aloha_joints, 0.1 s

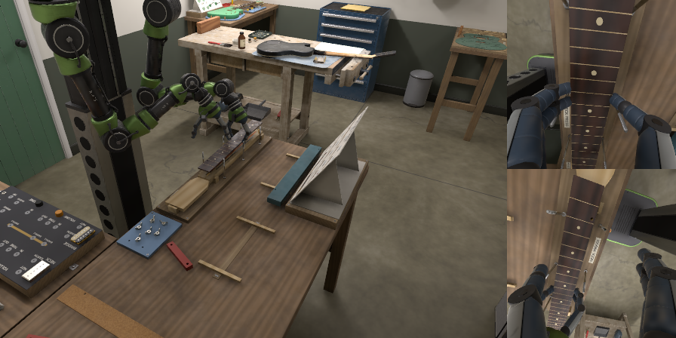R joints -60 5 115 -24 -88 -147, 337 143 1035, 0 0 -100, -93 -37 0, 126, tips 0 -75 146, 12 74 147, -12 74 147. L joints 19 -21 128 14 -69 162, 376 290 958, -1 -4 -100, 100 0 -1, 51, tips 0 34 145, 12 -34 146, -12 -34 147. Torso joints 744. Base. Camera 1113 -940 1787, -38 73 -57, 88 48 2
[0.325, -0.373, 2.227, 0.248, -1.204, 2.820, 0.41, 0.000, 0.034, 0.145, 0.012, -0.034, 0.146, -0.012, -0.034, 0.147, -1.056, 0.094, 2.014, -0.410, -1.532, -2.574, 1.00, 0.000, -0.075, 0.146, 0.012, 0.074, 0.147, -0.012, 0.074, 0.147, 0.744, 0.000, 0.000, 0.000]

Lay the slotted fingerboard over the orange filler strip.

[0.325, -0.375, 2.218, 0.250, -1.194, 2.818, 0.29, 0.000, 0.003, 0.135, 0.012, -0.007, 0.139, -0.012, -0.007, 0.139, -1.056, 0.094, 2.014, -0.410, -1.532, -2.574, 1.00, 0.000, -0.075, 0.146, 0.012, 0.073, 0.147, -0.012, 0.074, 0.147, 0.744, 0.000, 0.000, 0.000]
